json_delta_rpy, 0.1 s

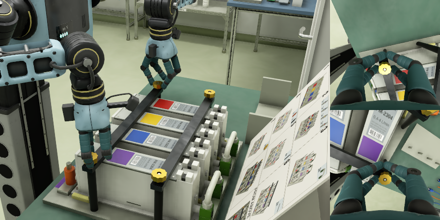R 367 -318 156, 7 4 -100, 46 -89 0, 0, tips 19 -10 127, 19 4 126, -19 20 131, -19 -20 131. L 357 71 157, 1 8 -100, 97 -23 -1, 0, tips 19 9 127, 19 -5 125, -19 -20 130, -19 20 130. Base. Camera 710 -896 636, -29 82 -49, 94 35 3

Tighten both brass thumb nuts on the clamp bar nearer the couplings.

{"right": {"position": {"x": 0.5, "y": -3.5, "z": 0.0}, "rotation": {"roll": 0.3, "pitch": 0.3, "yaw": -11.9}}, "left": {"position": {"x": 2.5, "y": -2.5, "z": 0.1}, "rotation": {"roll": 0.1, "pitch": 0.0, "yaw": -11.9}}}
